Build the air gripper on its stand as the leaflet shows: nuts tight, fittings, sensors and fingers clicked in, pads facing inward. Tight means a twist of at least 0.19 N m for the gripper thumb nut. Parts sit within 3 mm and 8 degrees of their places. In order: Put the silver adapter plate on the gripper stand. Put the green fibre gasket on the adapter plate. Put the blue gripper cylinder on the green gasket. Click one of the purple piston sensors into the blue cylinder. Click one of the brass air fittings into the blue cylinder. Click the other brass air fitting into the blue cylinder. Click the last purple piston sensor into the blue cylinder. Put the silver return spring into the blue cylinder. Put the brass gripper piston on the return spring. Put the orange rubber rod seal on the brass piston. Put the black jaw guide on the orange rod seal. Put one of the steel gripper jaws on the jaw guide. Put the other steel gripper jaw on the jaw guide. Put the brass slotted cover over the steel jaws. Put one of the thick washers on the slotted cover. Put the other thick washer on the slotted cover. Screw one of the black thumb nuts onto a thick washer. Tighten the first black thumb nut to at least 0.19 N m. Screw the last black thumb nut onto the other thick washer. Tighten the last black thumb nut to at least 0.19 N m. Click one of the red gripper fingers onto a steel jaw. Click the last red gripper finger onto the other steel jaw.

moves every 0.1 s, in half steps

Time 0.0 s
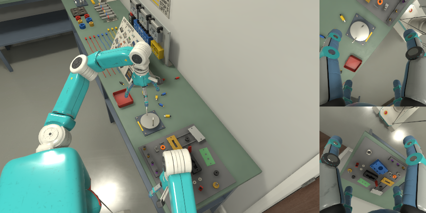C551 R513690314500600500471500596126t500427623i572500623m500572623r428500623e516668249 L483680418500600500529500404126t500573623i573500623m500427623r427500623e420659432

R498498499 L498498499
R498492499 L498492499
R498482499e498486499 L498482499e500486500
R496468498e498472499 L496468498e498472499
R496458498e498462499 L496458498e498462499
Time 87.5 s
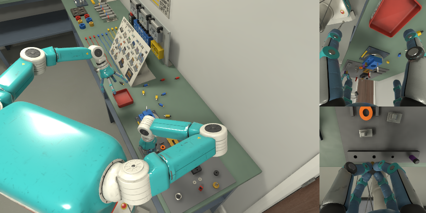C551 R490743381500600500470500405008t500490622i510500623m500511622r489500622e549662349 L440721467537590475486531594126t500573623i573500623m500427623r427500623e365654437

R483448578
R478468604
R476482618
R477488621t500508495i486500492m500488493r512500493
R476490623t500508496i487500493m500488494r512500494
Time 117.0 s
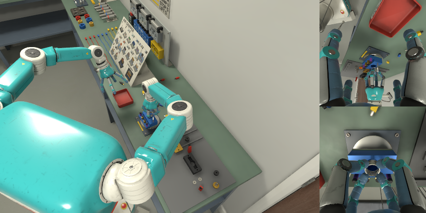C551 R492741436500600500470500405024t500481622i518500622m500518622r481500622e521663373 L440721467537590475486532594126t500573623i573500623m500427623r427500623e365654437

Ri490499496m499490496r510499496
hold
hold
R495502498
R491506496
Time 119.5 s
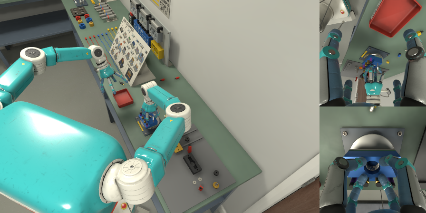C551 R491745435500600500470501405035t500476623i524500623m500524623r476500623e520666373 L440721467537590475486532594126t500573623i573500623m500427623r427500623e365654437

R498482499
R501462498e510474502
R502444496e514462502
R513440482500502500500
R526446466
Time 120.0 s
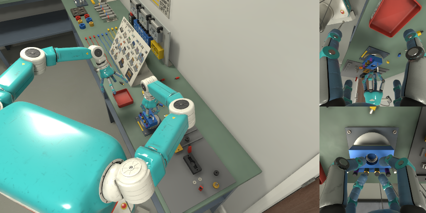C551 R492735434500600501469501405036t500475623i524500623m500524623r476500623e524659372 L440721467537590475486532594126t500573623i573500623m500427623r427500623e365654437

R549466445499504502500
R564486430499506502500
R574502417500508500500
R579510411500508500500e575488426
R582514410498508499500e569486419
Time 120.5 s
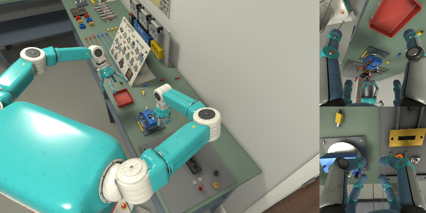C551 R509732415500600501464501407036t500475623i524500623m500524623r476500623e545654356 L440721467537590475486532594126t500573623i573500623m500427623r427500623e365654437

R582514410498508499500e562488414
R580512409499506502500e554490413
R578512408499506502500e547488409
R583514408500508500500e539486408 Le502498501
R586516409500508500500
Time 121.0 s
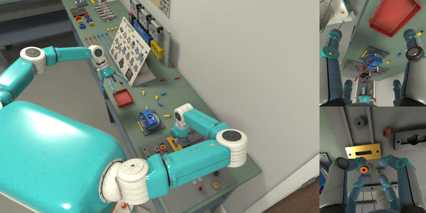C551 R532737390500600501458500409036t500475623i524500623m500524623r476500623e559650331 L440721467537590475486532594126t500573623i573500623m500427623r427500623e365654437

R586516409500508500500
R585516407498508499500
R582516410498508499500
R581516411500508500500
R581514407500506500500
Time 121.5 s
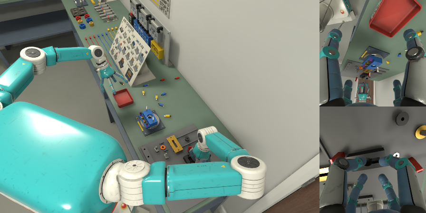C551 R554742365500600500451500413036t500475623i524500623m500524623r476500623e563646307 L440721467537590475486532594126t500573623i573500623m500427623r427500623e365654437

R579512406500506500500
R570510417500508500500
R558510434500506500500
R540508454500504500500
R525504469
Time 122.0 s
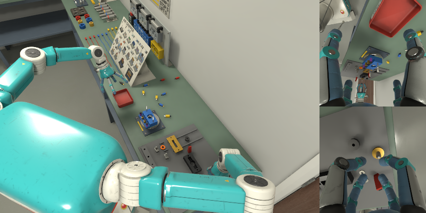C551 R571746345499600500446500416036t500475623i524500623m500524623r476500623e562642293 L440721467537590475486532594126t500573623i573500623m500427623r427500623e365654437

R510500483
hold
R498496499
hold
Rt500505500i497500501m500497501r503500501
R500500500i496500501m500496501r504500501
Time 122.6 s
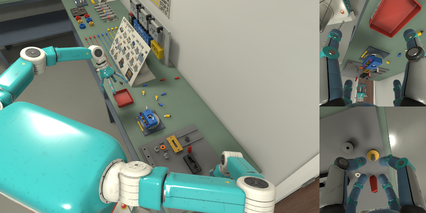C551 R573746343500600500446500416034t500476623i524500623m500524623r476500623e562642292 L440721467537590475486532594126t500573623i573500623m500427623r427500623e365654437

R501502498t500502500i498500500m500498500r502500500
R501510498t500508497i489500496m500489496r511500496
R501518498t500501500i498500500m500498500r502500500e502506514
R499524497
R501528498
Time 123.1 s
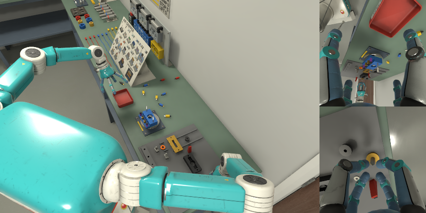C551 R573751343500600500446500416023t500482623i518500623m500518623r482500623e562644295 L440721467537590475486532594126t500573623i573500623m500427623r427500623e365654437

R500530496
R498526495i501500500r499500500
R498514499
R500506500
hold
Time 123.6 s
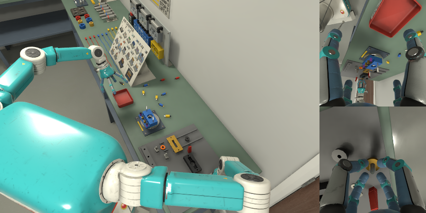C551 R573757343500600500446500416026t500481623i520500623m500519623r481500623e563648297 L440721467537590475486532594126t500573623i573500623m500427623r427500623e365654437

hold
hold
R503496499t500505500i495500500m500494500r505500500
hold
Rt500505500i495500500m500494500r506500500
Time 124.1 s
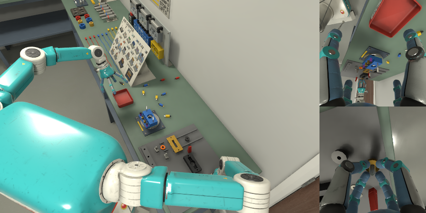C551 R574757343500600500446500416017t500485623i516500623m500515624r484500624e563648297 L440721467537590475486532594126t500573623i573500623m500427623r427500623e365654437

R500496500t500505500i494500500m500494500r506500500
Rt500505500i494500500m500494500r506500500
Ri496500499m500497499r503500499
Rt500503498i494500497m500493496r507500496
Rt500507495i490500493m500488492r511500493
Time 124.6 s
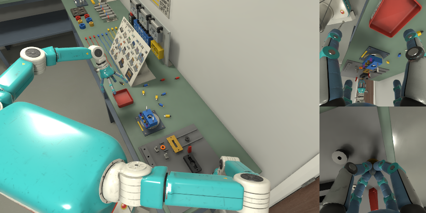C551 R574757343500600500446500416009t500489623i511500623m500511623r489500623e563648297 L440721467537590475486532594126t500573623i573500623m500427623r427500623e365654437

Rt500509494i488500492m500486491r514500492
R499488497i489500494m500487493r513500493
R498478499
R491462509
R479450522m500487493r512500493
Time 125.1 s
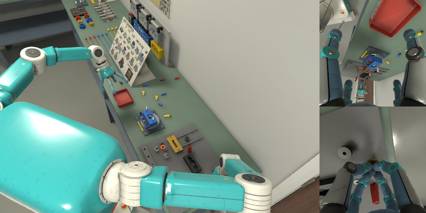C551 R572752345500600500446500416007t500490622i510500622m500510623r489500623e563646296 L440721467537590475486532594126t500573623i573500623m500427623r427500623e365654437

R462446542501496498500t500509495i488500493m500485491r514500492
R443450558498494499500t500510494i486500492m500483490r516500491
R429458576500494500500t500512493i484500490m500482488r518500489
R416466590500492500500m500482489
R412472594500492500500e500514579
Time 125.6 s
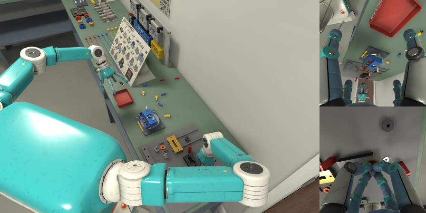C551 R555741364500600500451500413007t500490622i510500622m500510622r490500622e563645304 L440721467537590475486531594126t500573623i573500623m500427623r427500623e365654437

R409472595500492500500i485500491
R409472597500492500500
R409470597500492500500
R412472594500492500500
R414474591500492500500
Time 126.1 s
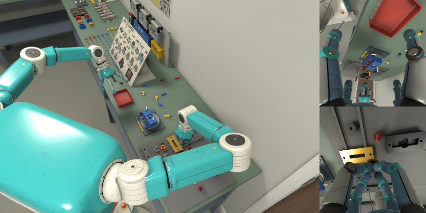C551 R531735391501600499458500409007t500490622i510500622m500510622r490500622e560649329 L440721467537590476486531594126t500573623i573500623m500427623r427500623e365654437

R411476587502492501500e459508596
R409474586502494501500e451504594
R411472587500494500500e443504593
R414472591500492500500e432506593
R417474592500492500500
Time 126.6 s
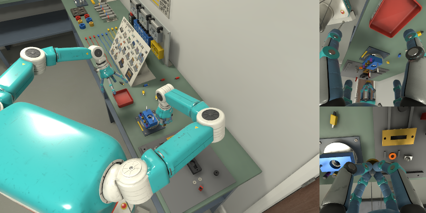C551 R507728416500600500464500407007t500490622i510500622m500510622r490500622e545651355 L440721467537590475486532594126t500573623i573500623m500427623r427500623e365654437

R420476591502492501500
R427494579502492501500
R439510567503494499500
R458534545
R478548525500498500500
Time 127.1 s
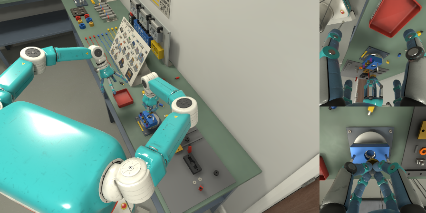C551 R491732434500600500469500405007t500490622i510500622m500510622r490500622e525657372 L440721467537590475486532594126t500573623i573500623m500427623r427500623e365654437

R493552510
R499546502
R502530496503500499500
R502512496
hold
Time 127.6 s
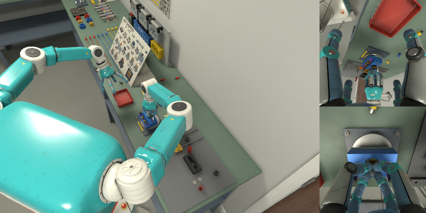C551 R491741435500600500470500405007t500490622i510500622m500510622r490500622e521664373 L440721467537590475486532594126t500573623i573500623m500427623r427500623e365654437

R499498497
hold
hold
R496496498499500502500
R496496498498500504500
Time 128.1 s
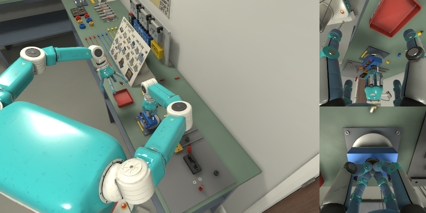C551 R491741435499600500470500405007t500490622i510500622m500510622r490500622e521664373 L440721467537590475486532594126t500573623i573500623m500427623r427500623e365654437

R496500498e497498503
R499506497
R500510500
R498514499i486499492r518499489
R499510497
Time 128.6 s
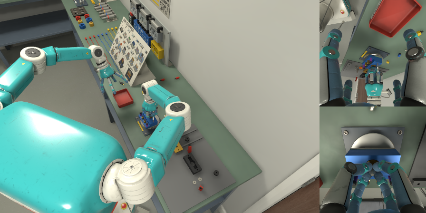C551 R491744435499600499469499405007t500490622i510500622m500510622r490500622e520665374 L440721467537590475486532594126t500573623i573500623m500427623r427500623e365654437

hold
hold
hold
hold
R499496497t500506496i492499496m500491495r509499495
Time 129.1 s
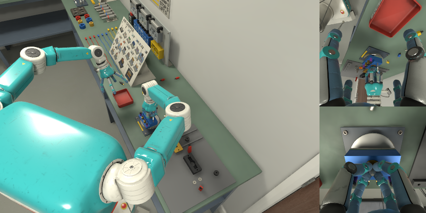C551 R491745435499600499469499405007t500490622i510500622m500510622r490500622e520665374 L440721467537590475486532594126t500573623i573500623m500427623r427500623e365654437

R499494497t500501500i499500500m500499500r501500500
Rt500499500i501500500m500501500r499500500
R500494500t500498500i503500500m500503500r498500500
R500490500t500497499r497500499
R498482499
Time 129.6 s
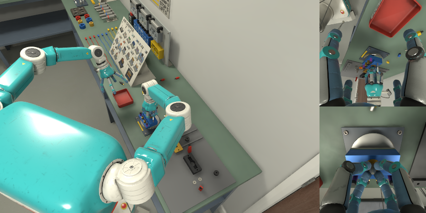C551 R491743435499600499470499405013t500486622i513500622m500513623r487500622e520665374 L440721467537590475486532594126t500573623i573500623m500427623r427500623e365654437

R499466497t500499500m500502500r498500500
R502448496t500499501i502500500m500502500r498500501
R507434490t500499501m500502500
R512434479500498500500t500499501i502500501
R519456458498494499500t500499500i502500501m500502500r499500500e546464475
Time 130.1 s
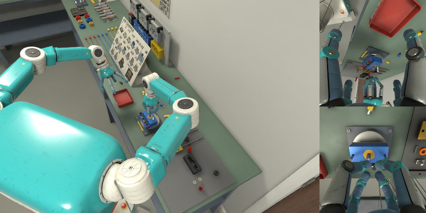C551 R493729432499600500471499404017t500485623i515500623m500515623r485500623e526657372 L440721467537590475486532594126t500573623i573500623m500427623r427500623e365654437

R525480439500490500500t500499500e554472467
R534508419500488500500
R541526404500488500500
R542532396498488499500
R541526398498488499500
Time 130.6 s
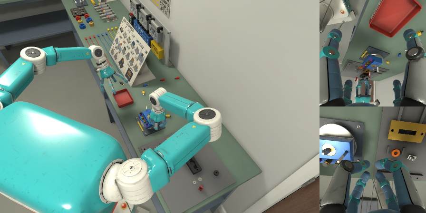C551 R503734408500600499481499402019t500484623i516500623m500516623r484500623e543654358 L440721467537590475486532594126t500573623i573500623m500427623r427500623e365654437

R534530408500488500500
R531538422500490500500
R524536447500492500500
R513530471
R508518488
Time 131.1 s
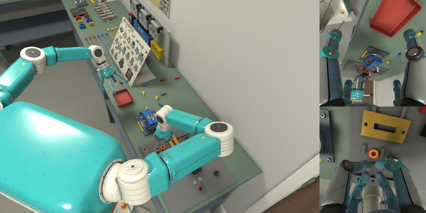C551 R509743393500600500488500401019t500484623i516500623m500516623r484500623e552657345 L440721467537590475486532594126t500573623i573500623m500427623r427500623e365654437

R504508495
R503502499
hold
hold
hold
R500500500t500494500i506500500m500505500r494500500
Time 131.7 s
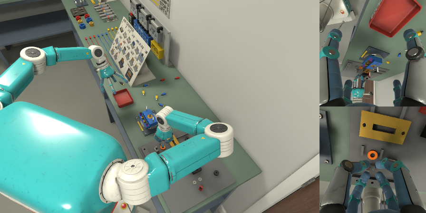C551 R509744393500600500488499401020t500484623i516500623m500517623r484500623e552658345 L440721467537590475486532594126t500573623i573500623m500427623r427500623e365654437

R500506500
R498514499t500496500
R498520499500502500500
R501524498
R502528496500502500500
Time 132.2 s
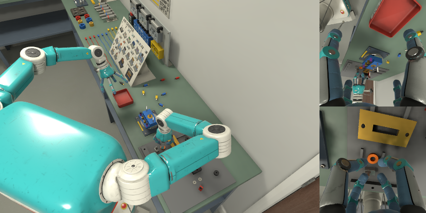C551 R510750394500600499487499401029t500478623i522500623m500521623r478500623e551661346 L440721467537590475486532594126t500573623i573500623m500427623r427500623e365654437

R501532498
R501532498
R499522497
R499512497
R499506497
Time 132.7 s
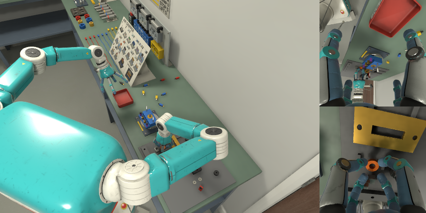C551 R510757393500600499487499401030t500478623i522500623m500521623r478500623e550665346 L440721467537590475486532594126t500573623i573500623m500427623r427500623e365654437

hold
hold
R501496498
R501498498
R499506497e494502508
R498514499
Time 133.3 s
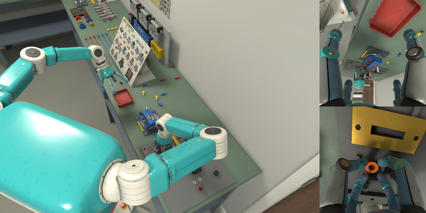C551 R510758393500600499487499401030t500478623i522500623m500521623r478500623e550666347 L440721467537590475486532594126t500573623i573500623m500427623r427500623e365654437

R498514499
R499512497
R499506497
hold
hold
R500502496t500504501i497500501m500496501r504500501
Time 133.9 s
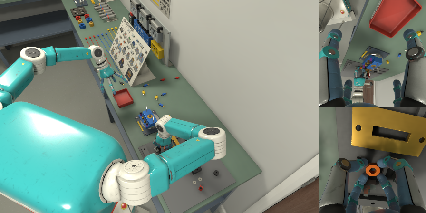C551 R509760394500600500487500401029t500479623i520500623m500521623r479500623e549667347 L440721467537590475486531594126t500573623i573500623m500427623r427500623e365654437

hold
Rt500505500i496500500m500495500r505500500
Rt500501499i498500499m500498499r502500499
Rt500506497i492500496m500491496r508500496
Rt500510495i486500493m500485493r514500493
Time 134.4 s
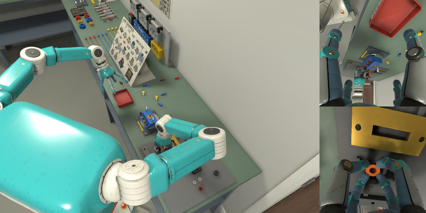C551 R509760393500600500487500401022t500483623i517500623m500518623r482500623e549667347 L440721467537590475486532594126t500573623i573500623m500427623r427500623e365654437

Rt500512494i483500491m500482491r517500491
R500500496
R499496497
R501490498
R501484498
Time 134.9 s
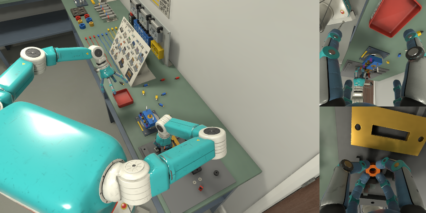C551 R510759393500600499487499401020t500484622i517500622m500517622r483500622e549667347 L440721467537590475486532594126t500573623i573500623m500427623r427500623e365654437

R501480498
R498480499
R496484498
R498490499
hold
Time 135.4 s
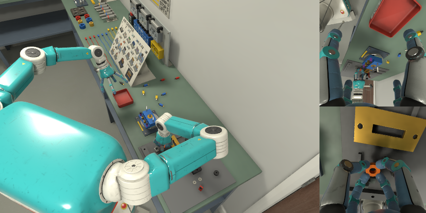C551 R509756393500600499487499401020t500484622i517500622m500517622r483500622e550664347 L440721467537590475486532594126t500573623i573500623m500427623r427500623e365654437

hold
hold
R499490497
R501480498
R500460500
R500442500
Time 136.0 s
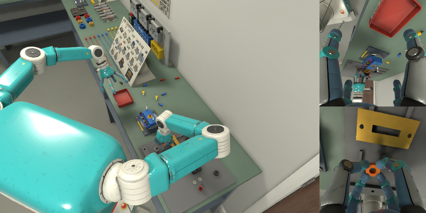C551 R510750394500600499487499401020t500484622i517500622m500517622r483500622e551662346 L440721467537590475486532594126t500573623i573500623m500427623r427500623e365654437

R499422502
R496412505
R487420518500502500500
R477436536500504500500
R470456563498508499500
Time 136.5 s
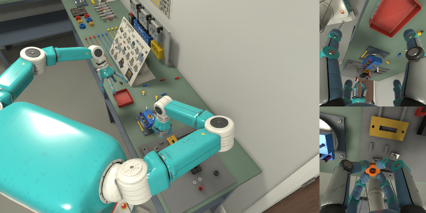C551 R506731400500600500485500401020t500484622i517500622m500517622r483500622e551651347 L440721467537590475486531594126t500573623i573500623m500427623r427500623e365654437

R462474586498510499500
R453482601500512500500e435506576
R449486604500512500500e424506578 Le496504498
R449492600503512499500
R454500589503512499500
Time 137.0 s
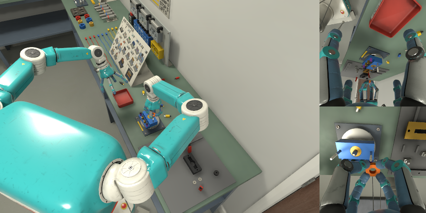C551 R494728427500600499474499404020t500484622i517500622m500517622r483500622e533653367 L440721467537590475486531594126t500573623i573500623m500427623r427500623e365654437

R465514568500510500500
R480528546
R492536523503502499500
R499532508
R501522498
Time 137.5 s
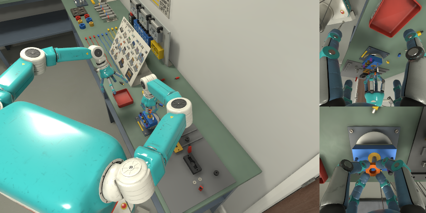C551 R490736436500600499470499405020t500484622i517500622m500517622r483500622e521660374 L440721467537590475486531594126t500573623i573500623m500427623r427500623e365654437

R502512496
hold
hold
hold
R500506496
R501514494501500498500
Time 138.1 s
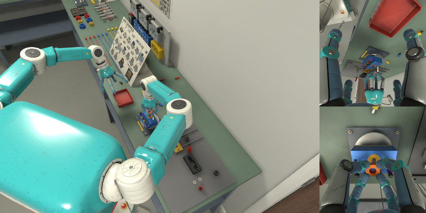C551 R491738436500600500470500405020t500484622i517500622m500517622r483500622e521662374 L440721467537590475486532594126t500573623i573500623m500427623r427500623e365654437

R500516496
R501514498
R502520496
R502522496
R502522496
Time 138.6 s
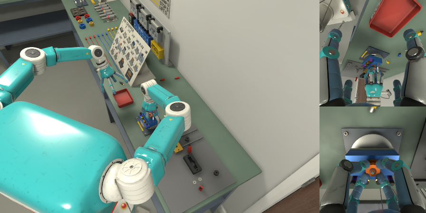C551 R491744435501600500470500405020t500484622i517500622m500517622r483500622e520665374 L440721467537590475486532594126t500573623i573500623m500427623r427500623e365654437

R502518496
R500510496i485499493r515499493
Ri487500494r514500493
Rt500507497i490500496m500489494r512500494
Ri489500494m500487493r513500493
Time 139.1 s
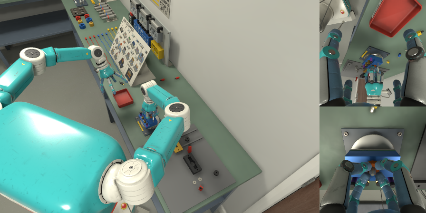C551 R491744435501600501470501405015t500488620i514500621m500516622r483500622e519666374 L440721467537590476486531594126t500573623i573500623m500427623r427500623e365655437

R502518496t500507497i486500493r516500492
hold
Rt500503498i492500496m500491495r511500495
R500516496t500494501i503500500m500503500r498500500
R500514496t500488503i511500503m500510503r490500503
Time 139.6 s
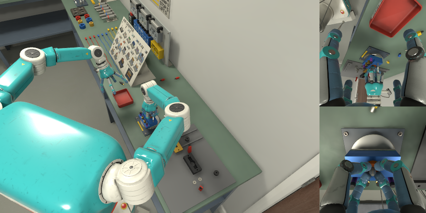C551 R491745435501600500470501405013t500487620i513500620m500513619r487500620e519666374 L440721467537590476486531594126t500573623i573500623m500427623r427500623e365655437

Rt500488503i511500503m500511503r489500503
Rt500487504i513500504m500512504r487500504
Rm500506502r491500502
Rt500497501i504500501r495500501
Rt500500501i501500501m500501501r499500501
Rt500504499i494500499m500495499r506500499
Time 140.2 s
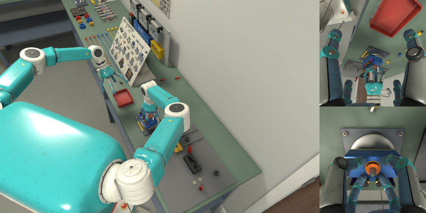C551 R491745435501600500470500405037t500475623i525500623m500525623r474500623e519666374 L440721467537590476486531594126t500573623i573500623m500427623r427500623e365655437

R500506496t500510496i485500495m500486495r514500495
R500496496t500515493i479500490m500479490r521500490
R499478493t500509496i487500494m500487494r513500494e508480501
R498446495t500494503i508500503m500509503r492500503
R498428495i512500504m500513505r489500505
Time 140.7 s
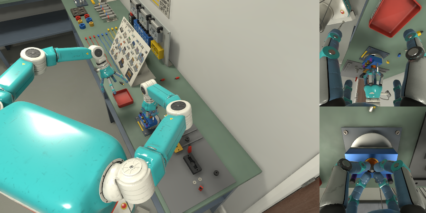C551 R491741434501600500470500405015t500484620i513500619m500512618r486500619e521662374 L440721467537590475486532594126t500573623i573500623m500427623r427500623e365655437

R500432496i512500505m500512505r489500505
R502450495i505500502
R502472496i501500500r499500500
R501488498
hold
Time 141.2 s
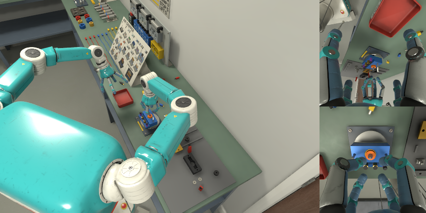C551 R491730434501600500470500405035t500476624i524500623m500524623r476500623e524656373 L440721467537590475486532594126t500573623i573500623m500427623r427500623e365654437

hold
R500496496t500497500i504500500m500504500r497500500
R504494491t500488500i512500500m500512500r488500500
R520494476t500480500i520500500m500520500r480500500
R534498458t500480500i521500500m500521500r479500500
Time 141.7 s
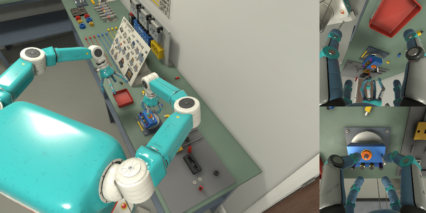C551 R494729431501600500470500405063t500461624i538500623m500537624r462500624e527655371 L440721467537590475486532594126t500573623i573500623m500427623r427500623e365655437

R553504436e563486456
R566508420t500494499
R576508413
R579512411
R581516411
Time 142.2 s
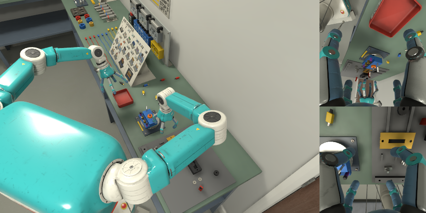C551 R513733409501600500470500405083t500452623i548500623m500548623r452500623e547652354 L440721467537590475486532594126t500573623i573500623m500427623r427500623e365654437

R580520413
R578520412e549488415
R576516409499502502500
R578512408
R577514410500500500500
